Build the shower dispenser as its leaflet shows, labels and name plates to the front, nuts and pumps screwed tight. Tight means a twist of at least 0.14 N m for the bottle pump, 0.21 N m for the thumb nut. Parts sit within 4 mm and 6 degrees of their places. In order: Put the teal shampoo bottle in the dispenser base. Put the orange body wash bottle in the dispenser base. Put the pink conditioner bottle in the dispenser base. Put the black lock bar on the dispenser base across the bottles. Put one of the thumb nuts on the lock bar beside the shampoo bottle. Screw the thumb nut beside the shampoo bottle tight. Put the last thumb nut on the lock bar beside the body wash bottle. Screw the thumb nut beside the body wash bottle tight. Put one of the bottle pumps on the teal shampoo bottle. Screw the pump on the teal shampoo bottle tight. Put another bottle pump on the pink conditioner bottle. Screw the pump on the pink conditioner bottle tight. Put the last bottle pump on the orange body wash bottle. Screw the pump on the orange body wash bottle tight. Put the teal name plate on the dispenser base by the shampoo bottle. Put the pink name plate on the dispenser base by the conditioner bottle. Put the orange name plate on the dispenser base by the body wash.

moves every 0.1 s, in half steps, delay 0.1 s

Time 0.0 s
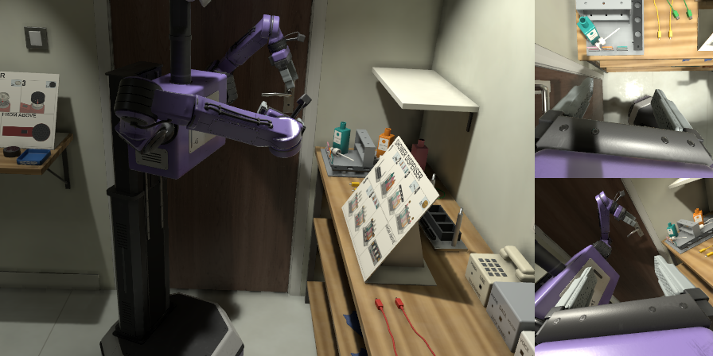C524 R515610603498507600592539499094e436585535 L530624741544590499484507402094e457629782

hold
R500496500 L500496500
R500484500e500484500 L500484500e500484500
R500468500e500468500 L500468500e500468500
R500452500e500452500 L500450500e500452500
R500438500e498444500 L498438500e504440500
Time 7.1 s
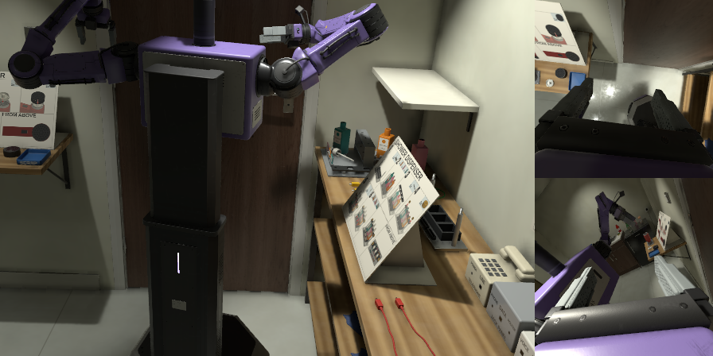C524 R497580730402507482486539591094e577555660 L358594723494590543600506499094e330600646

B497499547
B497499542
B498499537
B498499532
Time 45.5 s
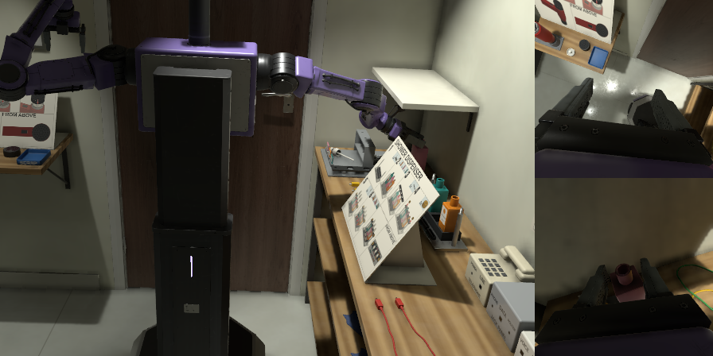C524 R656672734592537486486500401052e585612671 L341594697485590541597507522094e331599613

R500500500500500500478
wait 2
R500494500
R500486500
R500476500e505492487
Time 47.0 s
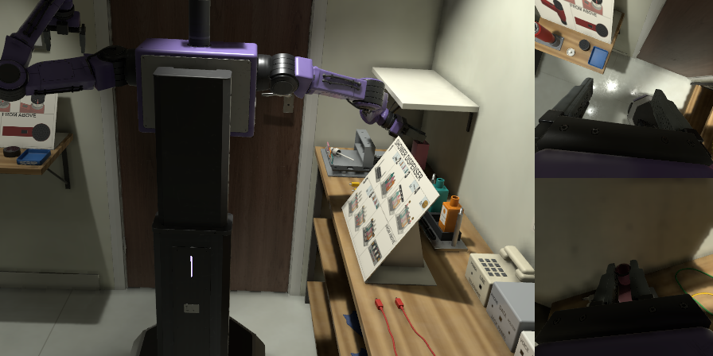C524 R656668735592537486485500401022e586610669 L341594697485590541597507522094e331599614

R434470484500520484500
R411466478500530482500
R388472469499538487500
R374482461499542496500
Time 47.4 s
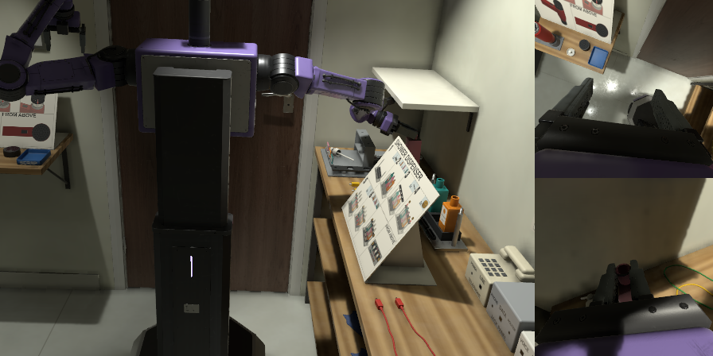C524 R645663732592530476475501403022e586610669 L341594697485590541597507522094e331599614

R370488450496538501500e498496510
R376488443495530505500e503482503
R404490448495520505500e506474501
R431494463e505472503
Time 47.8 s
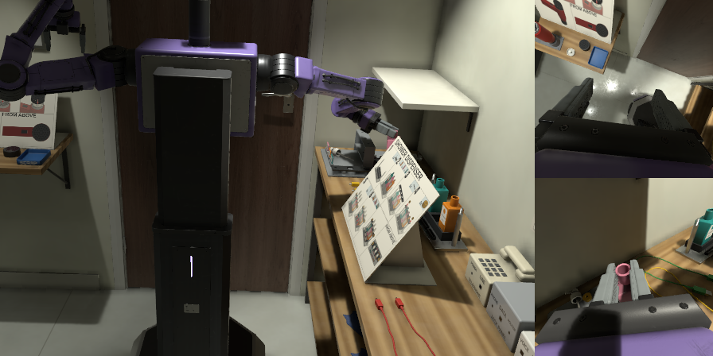C524 R625661724586530458457500410022e585610671 L341594697485590541597507522094e331599614

R451500472e504468509
R461502476500506500500e503462513
R465502475e502458517
R465502475500506500500e500458518
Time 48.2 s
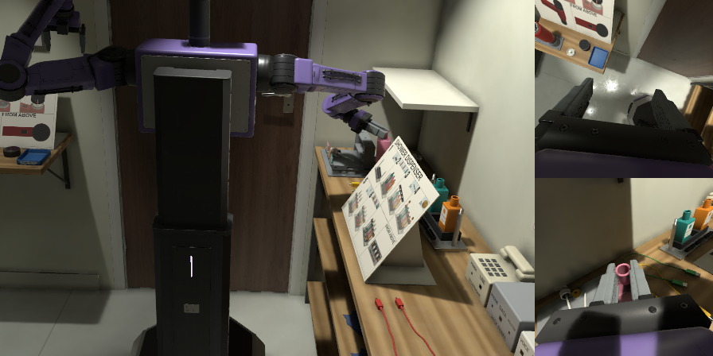C524 R616661719584530455454498411022e586605671 L341594697485590541597507522094e331599614

R452504468500504500500e498454518 Le500498498
R429508460501500502500e497450520 Le500496498
R408516453503494505500e495452519 Le500496498
R395528450502490509500e490458526
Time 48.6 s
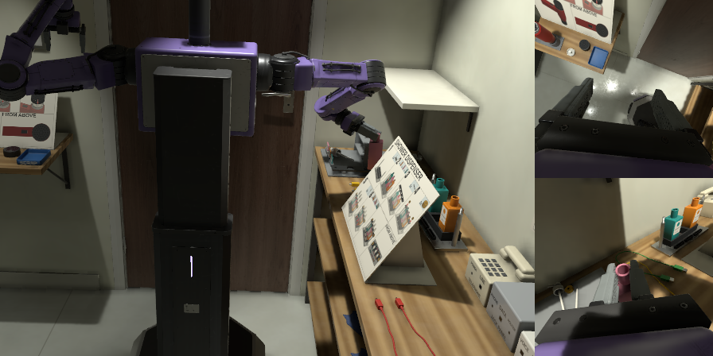C524 R607662714584531456454499411022e586598674 L341594697485590541597507522094e331599613

R392536451502488509500e484464541
R401542460504490509500e476466558
R421542469505492505500e473474561
R451540482505496505500e476490550
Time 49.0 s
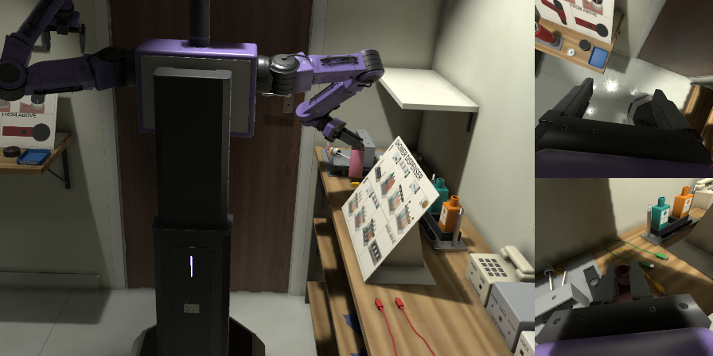C524 R590668707586535462460499409022e584591680 L341594697485590541597507522094e331599613

R474538490e480498538
R490528498e485500527
R497528495
hold
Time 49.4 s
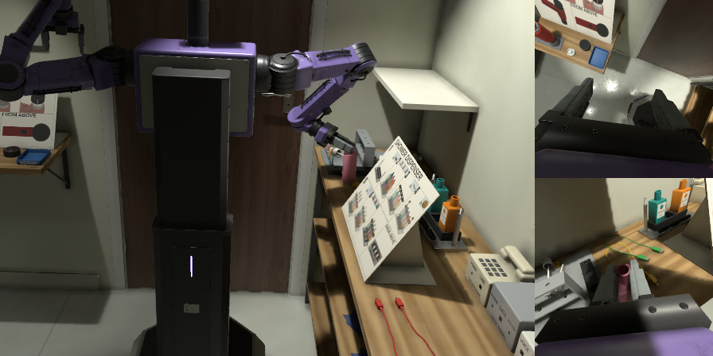C524 R585671705587534464461500408022e579589689 L340595696485590541597506522094e331599613

hold
hold
hold
hold
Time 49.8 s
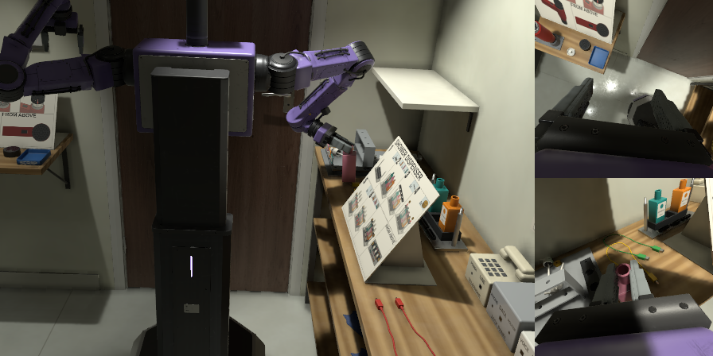C524 R584671706587534464462500408022e578588691 L340595696485590541597506522094e331599613

R502508492e504496491
R492496492e498476500
R472496495e483476521
R455502497e473484537
R457508500e472498539
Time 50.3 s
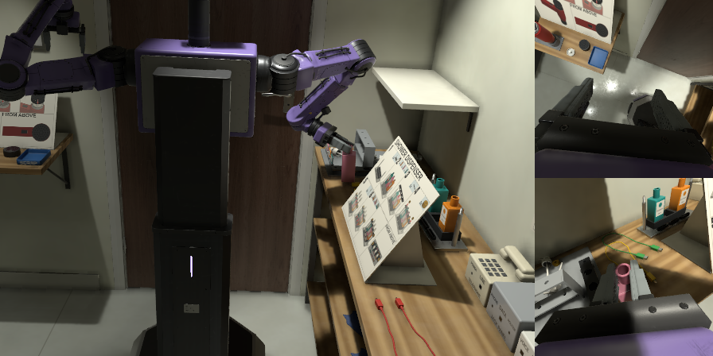C524 R584671705586536464461500408022e577586691 L342594697485590541597507521094e331599613

R471514501e484506525
R487516501e493510513
R498516501e496512507
R502512500500500500500
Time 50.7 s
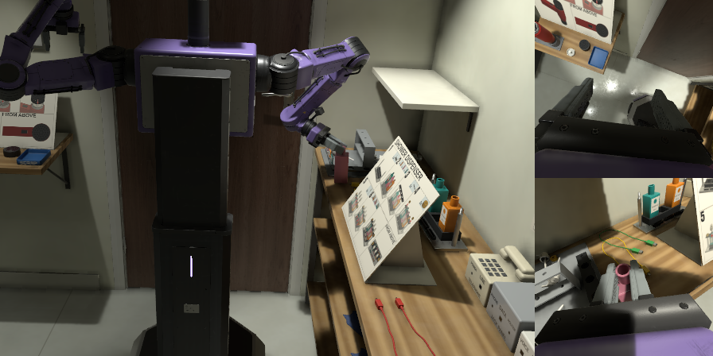C524 R578673705585537463460500408022e574586696 L341594697485590541597506522094e331599613

hold
hold
hold
hold
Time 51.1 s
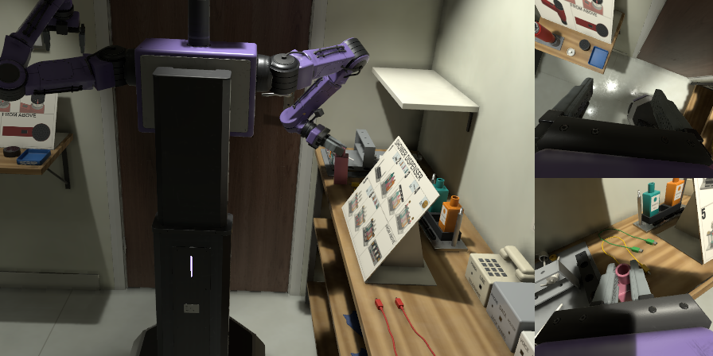C524 R578674705585537463461500408022e573587697 L341594696485590541597506522094e331599613

hold
R502506500501500502518
hold
R502502500500500500500
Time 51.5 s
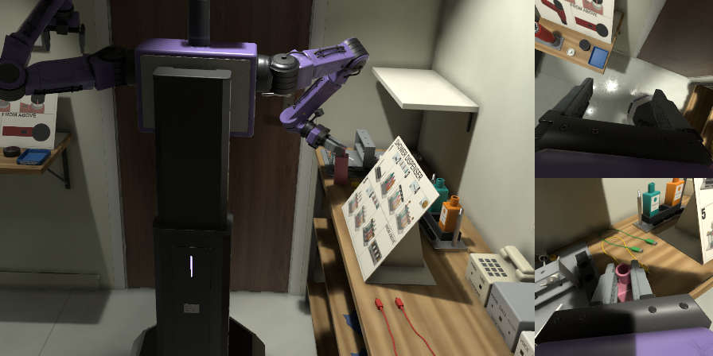C524 R578674705585537463460500408039e573587697 L341594697485590541597507522094e331599613

hold
R494494501
R484490506
R472482514499498504500
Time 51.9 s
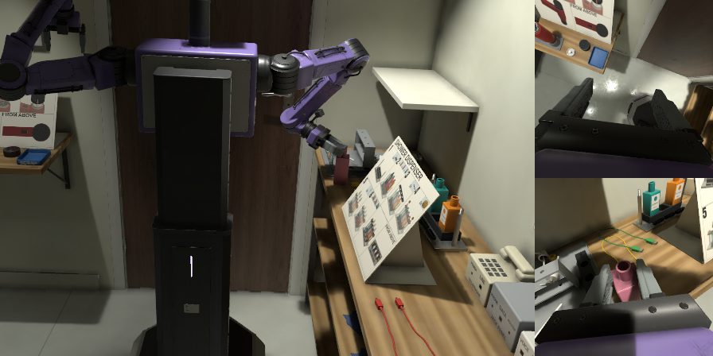C524 R578674705585537463460500408040e573587697 L341594697485590541597507522094e331599613

R462472520498494508500
R464470520496486517500
R478476515493478529500e543498440
R491484510490470541512e567518401
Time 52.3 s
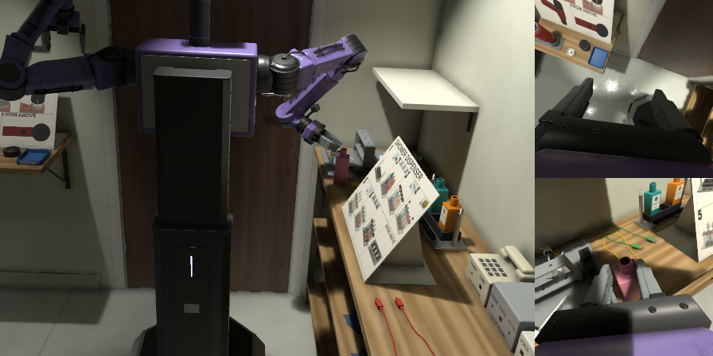C524 R573670708585540466464498407040e572584699 L341594697485590541597507522094e331599613

R501490506487466546500e578534373
R505494505485460546500e571548361
R505494503483458545500
R506496501481454545500
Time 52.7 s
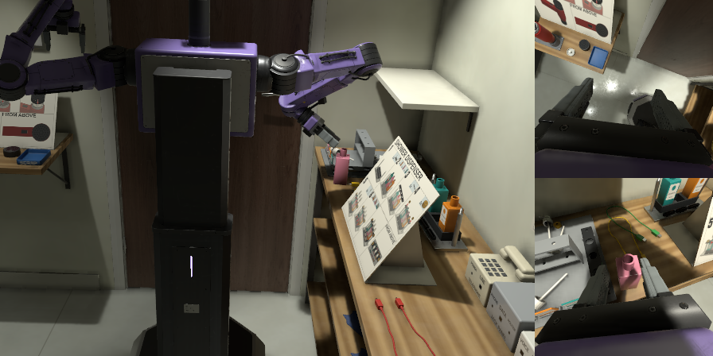C524 R572668709578559477483484403052e583588680 L341594697485590541597507522094e331599613

R508494502481452543500
R511494498482448541500
R515494497484444539500
R517494496487442538500
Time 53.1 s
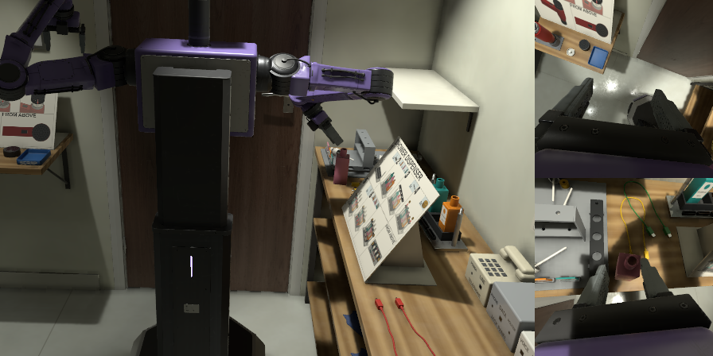C524 R573667710565575488514473405052e589601655 L341594697485590541597506522094e331599613

R518494494487440536500
R516494492490438535500
R516494492494436532500
R515496489497434528500
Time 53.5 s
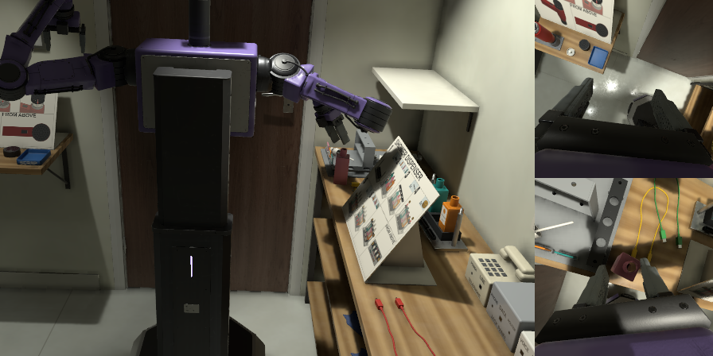C524 R575666709550586500546473415052e582618631 L341594697485590541597507522094e331599613

R513498487502434525500e438528409
R510500486505434522500e448502417
R506500485509434521500e452482418
R502500484512436519500e456472426
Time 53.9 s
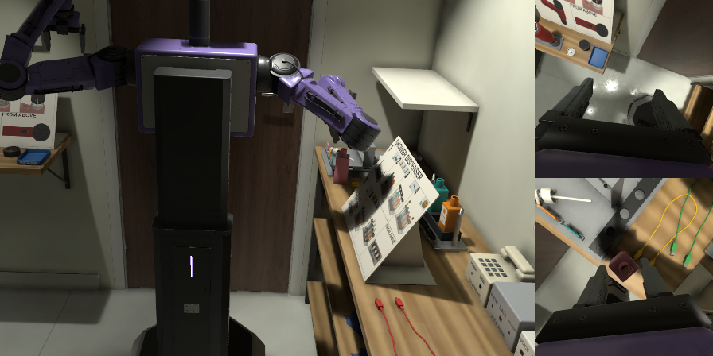C524 R577666707530594515580484442052e572624616 L341594697485590541597507522094e331599613

R500502484515440516500e459464432
R497502485513448513500e469460441
R495502486512460509500e477460457
R496502491509472506500e486468472
